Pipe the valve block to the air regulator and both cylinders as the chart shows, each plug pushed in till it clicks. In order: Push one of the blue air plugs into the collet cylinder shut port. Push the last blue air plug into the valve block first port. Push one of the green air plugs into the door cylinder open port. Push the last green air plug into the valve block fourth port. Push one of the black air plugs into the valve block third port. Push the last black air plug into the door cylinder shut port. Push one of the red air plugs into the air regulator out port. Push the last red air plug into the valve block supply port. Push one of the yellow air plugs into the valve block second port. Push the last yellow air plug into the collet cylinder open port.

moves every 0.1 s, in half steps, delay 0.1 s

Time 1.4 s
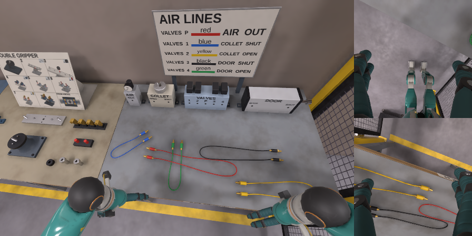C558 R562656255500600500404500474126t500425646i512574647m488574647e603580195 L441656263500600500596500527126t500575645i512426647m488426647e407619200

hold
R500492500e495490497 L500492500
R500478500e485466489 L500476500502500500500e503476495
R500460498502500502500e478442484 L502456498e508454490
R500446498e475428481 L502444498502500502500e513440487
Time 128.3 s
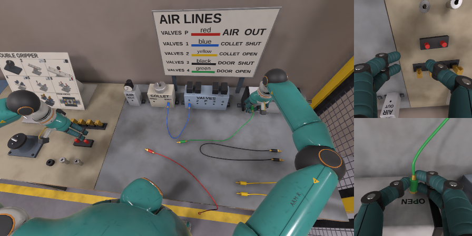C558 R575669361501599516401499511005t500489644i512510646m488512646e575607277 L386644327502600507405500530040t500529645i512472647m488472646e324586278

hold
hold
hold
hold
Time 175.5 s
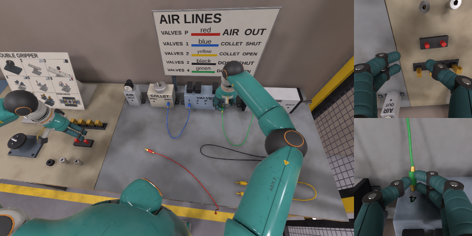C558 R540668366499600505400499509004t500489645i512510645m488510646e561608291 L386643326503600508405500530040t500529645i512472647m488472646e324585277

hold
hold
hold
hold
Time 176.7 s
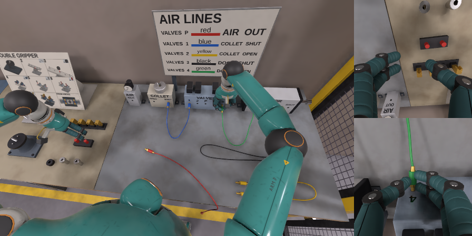C558 R540667366499600505400499509004t500489645i512510645m488510646e561608291 L386643326503600508405500530040t500529645i512472647m488472646e324585277

hold
hold
hold
hold
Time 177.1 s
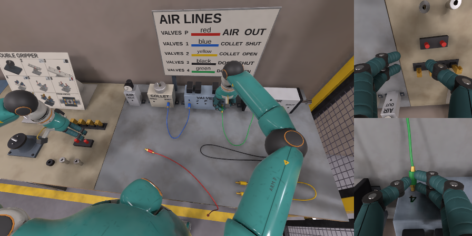C558 R540667366499600505400499509004t500489645i512510645m488510646e561608291 L386643326503600508405500530040t500529645i512472647m488472646e324585277

hold
hold
hold
hold
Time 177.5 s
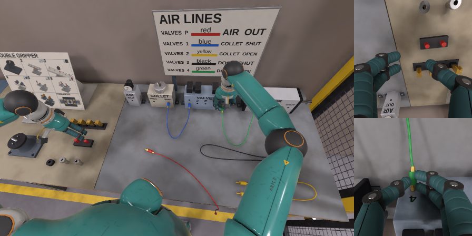C558 R540667366499600505400499509004t500489645i512510645m488510646e561608291 L386643326503600508405500530040t500529645i512472647m488472646e324585277

hold
hold
hold
hold
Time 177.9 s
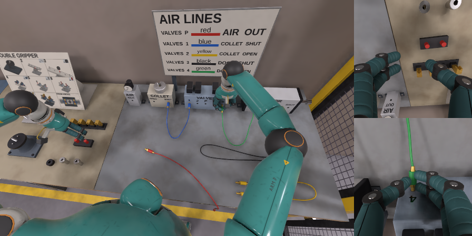C558 R540667366499600505400499509004t500489645i512510645m488510646e561608291 L386643326503600508405500530040t500529645i512472647m488472646e324585277

hold
hold
hold
hold
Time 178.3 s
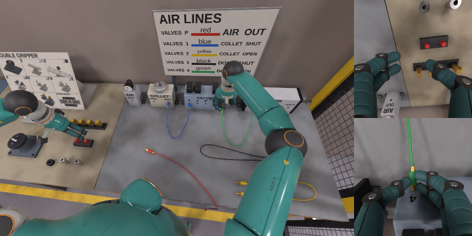C558 R540667366499600505400499509004t500489645i512510645m488510646e561608291 L386643326503600508405500530040t500529645i512472647m488472646e324585277

hold
hold
hold
hold
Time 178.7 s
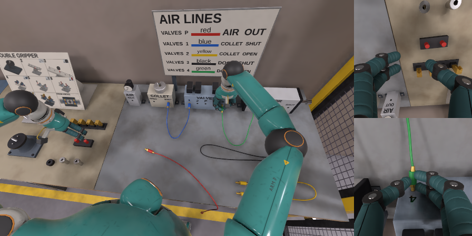C558 R540667366499600505400499509004t500489645i512510645m488510646e561608291 L386643326503600508405500530040t500529645i512472647m488472646e324585277

hold
hold
hold
hold
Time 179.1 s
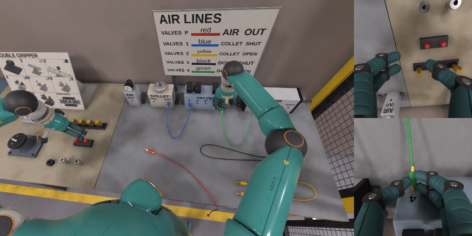C558 R540667366499600505400499509004t500489645i512510645m488510646e561608291 L386643326503600508405500530040t500529645i512472647m488472646e324585277

Ri500499500m500495498
hold
hold
hold
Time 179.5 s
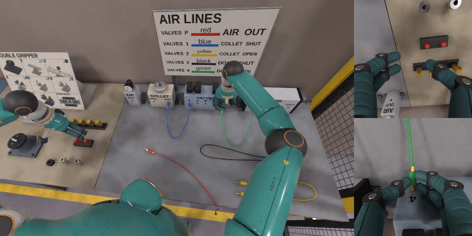C558 R540667366499600505400499509004t500489645i512510646m488510646e561608291 L386643326503600508405500530040t500529645i512472647m488472646e324585277

hold
hold
hold
hold
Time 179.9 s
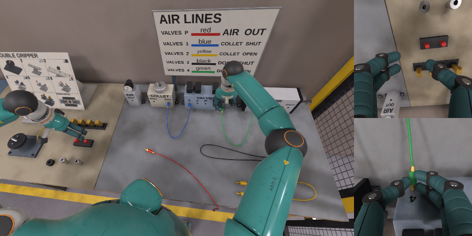C558 R540667366499600505400499509004t500489645i512510646m488510646e561608291 L386643326503600508405500530040t500529645i512472647m488472646e324585277

hold
hold
hold
hold
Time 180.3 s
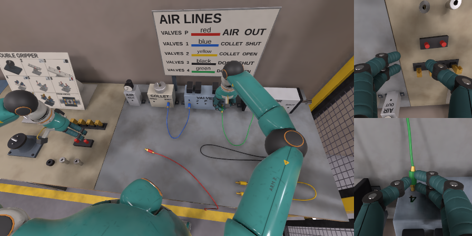C558 R540667366499600505400499509004t500489645i512510646m488510646e561608291 L386643326503600508405500530040t500529645i512472647m488472646e324585277

hold
hold
hold
hold
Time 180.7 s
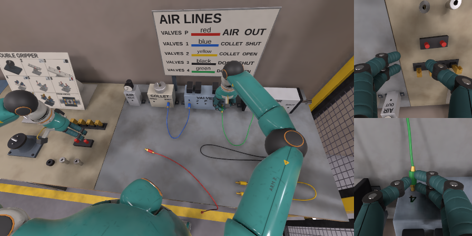C558 R540667366499600505400499509004t500489645i512510646m488510646e561608291 L386643326503600508405500530040t500529645i512472647m488472646e324585277

hold
hold
hold
hold
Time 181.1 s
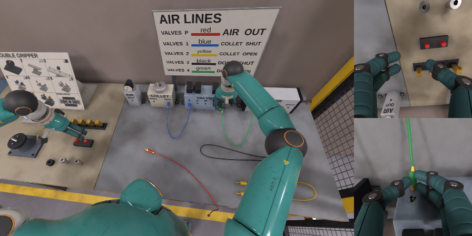C558 R540667366499600505400499509004t500489645i512510646m488510646e561608291 L386643326503600508405500530040t500529645i512472647m488472646e324585277

hold
hold
hold
hold
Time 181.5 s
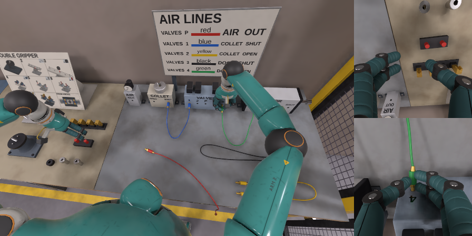C558 R540667366499600505400499509004t500489645i512510646m488510646e561608291 L386643326503600508405500530040t500529645i512472647m488472646e324585277

hold
hold
hold
hold
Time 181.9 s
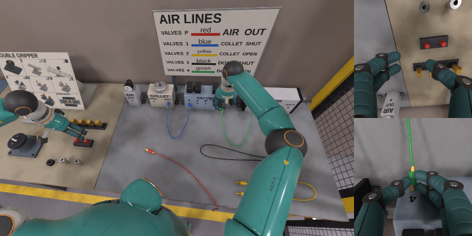C558 R540667366499600505400499509004t500489645i512510646m488510646e561608291 L386643326503600508405500530040t500529645i512472647m488472646e324585277

hold
hold
hold
hold
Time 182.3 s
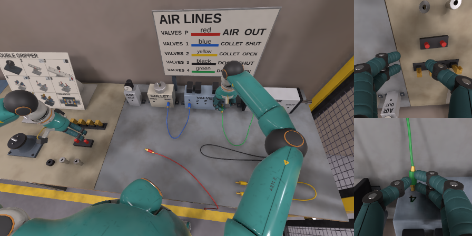C558 R540667366499600505400499509004t500489645i512510646m488510646e561608291 L386643326503600508405500530040t500529645i512472647m488472646e324585277

hold
hold
hold
hold
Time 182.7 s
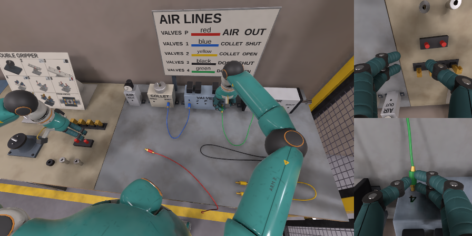C558 R540667366499600505400499509004t500489645i512510646m488510646e561608291 L386643326503600508405500530040t500529645i512472647m488472646e324585277

hold
hold
hold
hold
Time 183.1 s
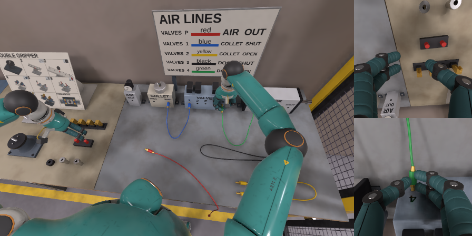C558 R540667366499600505400499509004t500489645i512510646m488510646e561608291 L386643326503600508405500530040t500529645i512472647m488472646e324585277

hold
hold
hold
hold
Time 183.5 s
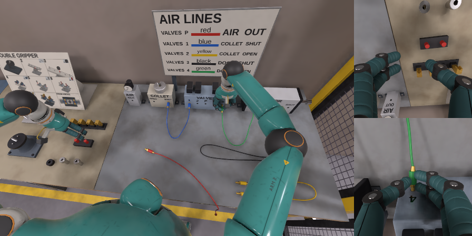C558 R540667366499600505400499509004t500489645i512510646m488510646e561608291 L386643326503600508405500530040t500529645i512472647m488472646e324585277

hold
hold
hold
hold
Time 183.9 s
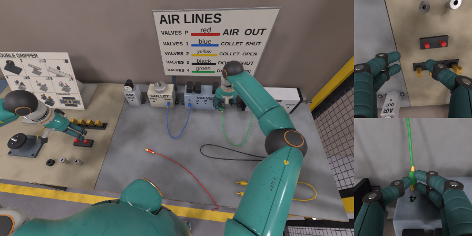C558 R540667366499600505400499509004t500489645i512510646m488510646e561608291 L386643326503600508405500530040t500529645i512472647m488472646e324585277

hold
hold
hold
hold
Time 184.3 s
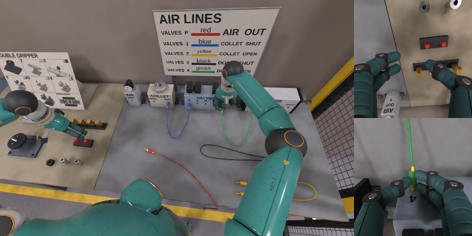C558 R540667366499600505400499509004t500489645i512510646m488510646e561608291 L386643326503600508405500530040t500529645i512472647m488472646e324585277

hold
hold
hold
hold
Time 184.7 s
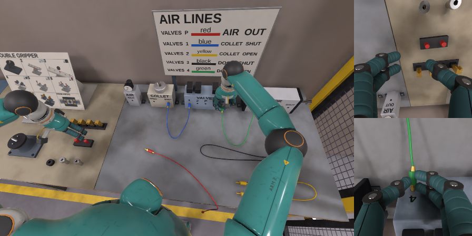C558 R540667366499600505400499509004t500489645i512510646m488510646e561608291 L386643326503600508405500530040t500529645i512472647m488472646e324585277

hold
hold
hold
hold
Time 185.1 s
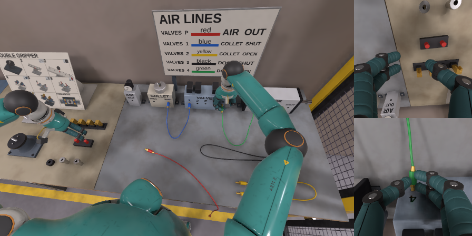C558 R540667366499600505400499509004t500489645i512510646m488510646e561608291 L386643326503600508405500530040t500529645i512472647m488472646e324585277

hold
hold
hold
hold
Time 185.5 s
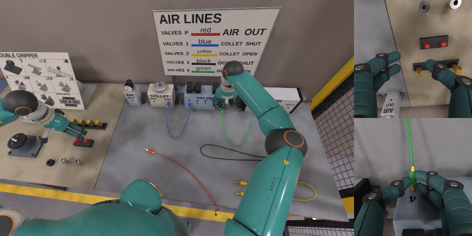C558 R540667366499600505400499509004t500489645i512510646m488510646e561608291 L386643326503600508405500530040t500529645i512472647m488472646e324585277

hold
hold
hold
hold
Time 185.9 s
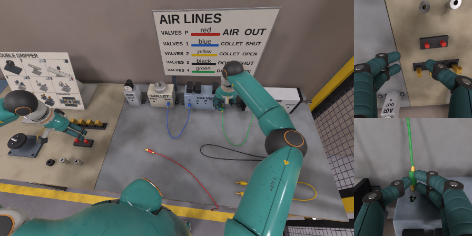C558 R540667366499600505400499509004t500489645i512510646m488510646e561608291 L386643326503600508405500530040t500529645i512472647m488472646e324585277

hold
hold
hold
hold
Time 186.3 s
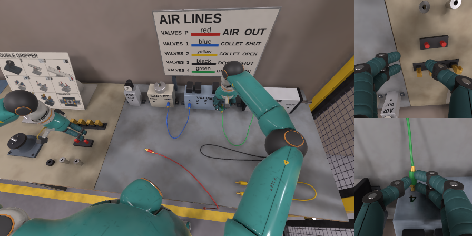C558 R540667366499600505400499509004t500489645i512510646m488510646e561608291 L386643326503600508405500530040t500529645i512472647m488472646e324585277

hold
hold
hold
hold
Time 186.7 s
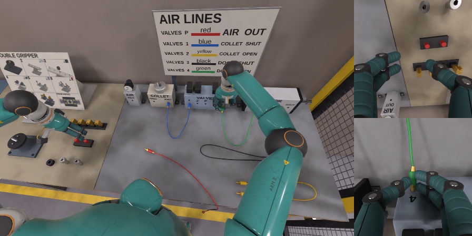C558 R540667366499600505400499509004t500489645i512510646m488510646e561608291 L386643326503600508405500530040t500529645i512472647m488472646e324585277

hold
hold
hold
hold
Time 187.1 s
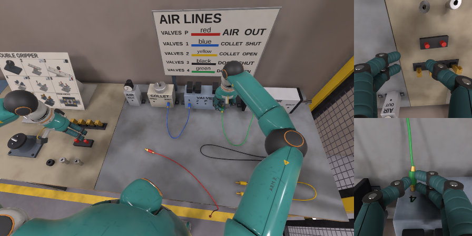C558 R540667366499600505400499509004t500489645i512510646m488510646e561608291 L386643326503600508405500530040t500529645i512472647m488472646e324585277

hold
hold
hold
hold
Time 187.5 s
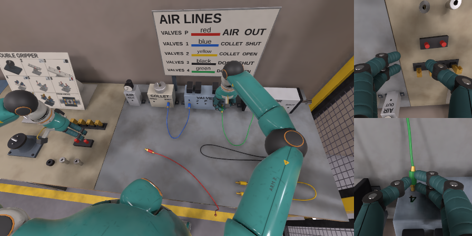C558 R540667366499600505400499509004t500489645i512510646m488510646e561608291 L386643326503600508405500530040t500529645i512472647m488472646e324585277

hold
hold
hold
hold
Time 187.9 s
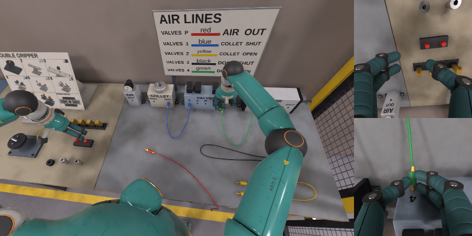C558 R540667366499600505400499509004t500489645i512510646m488510646e561608291 L386643326503600508405500530040t500529645i512472647m488472646e324585277

hold
hold
hold
hold
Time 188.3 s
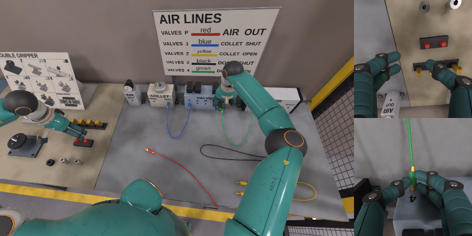C558 R540667366499600505400499509004t500489645i512510646m488510646e561608291 L386643326503600508405500530040t500529645i512472647m488472646e324585277

hold
hold
hold
hold
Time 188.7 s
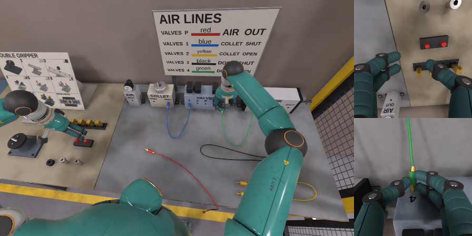C558 R540667366499600505400499509004t500489645i512510646m488510646e561608291 L386643326503600508405500530040t500529645i512472647m488472646e324585277

hold
Rt500502499i500499500m500497499
Rt500501500i500499500m500499500
Rt500499500i500501500m500501500
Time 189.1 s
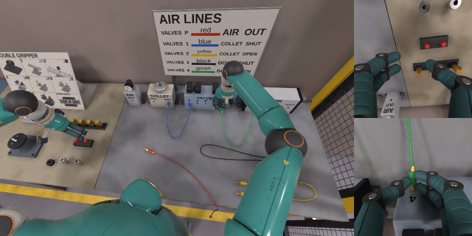C558 R540667366499600505400499509004t500489645i512510646m488510646e561608291 L386643326503600508405500530040t500529645i512472647m488472646e324585277

Rt500497500i500503500m500503500
Rt500496500i500505500m500504500
Rt500495500i500505500m500505500
Rt500496500m500503500
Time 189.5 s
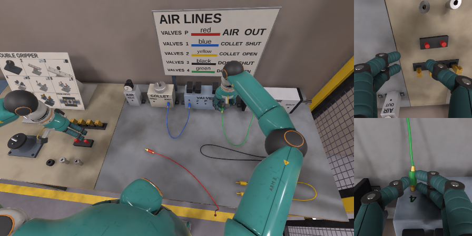C558 R540668366499600505400499509010t500486646i512513646m488513646e561608291 L386643326503600508405500530040t500529645i512472647m488472646e324585277

Rt500497500m500502500
Ri500502501
Rm500501501
R500502500503500500500
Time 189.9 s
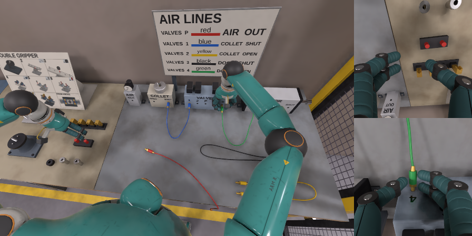C558 R540668366499600505400499509016t500482646i512516646m488516646e561608291 L386643326503600508405500530040t500529645i512472647m488472646e324585277

R500504497507500500500m500501500
R501506494512502499500
R501506492513502497500
R501506492513500497500
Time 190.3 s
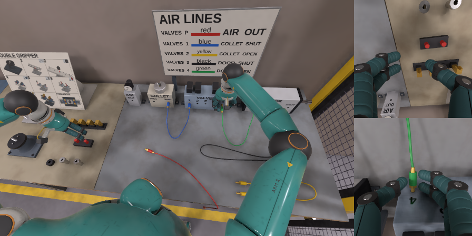C558 R540669365500599511400499510017t500482646i512517647m488516646e565609288 L386643326503600508405500530040t500529645i512472647m488472646e324585277

R500506493512500499500
R499504496510502500500
R500502497
hold
